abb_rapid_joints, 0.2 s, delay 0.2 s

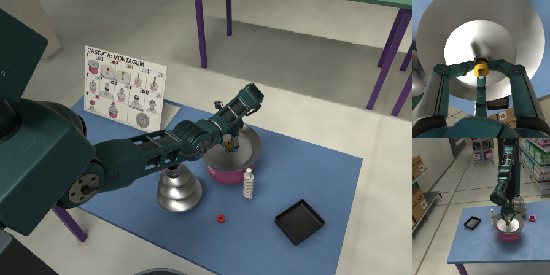R joints 18 53 38 34 -113 61, 588 -110 855, 1 -1 -100, 31 -95 1, 26, tips 0 -22 151, 18 11 152, -18 10 151. Torso joints 659. Camera -120 -413 1781, 57 32 -75, 42 -91 -7
MoveAbsJ [18.3,53.1,38.1,33.8,-112.9,60.8], vmax, fine, tool0;
g_MoveTo 25.6;
Set_thumb [0.0,-21.9,151.4];
Set_index [18.3,10.6,151.9];
Set_middle [-17.6,10.2,151.3];
Set_torso [659.0];

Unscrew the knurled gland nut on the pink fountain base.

MoveAbsJ [17.5,55.8,32.2,30.2,-114.3,52.4], vmax, fine, tool0;
g_MoveTo 29.0;
Set_thumb [0.0,-24.4,151.5];
Set_index [19.7,10.8,152.1];
Set_middle [-19.4,11.6,151.6];
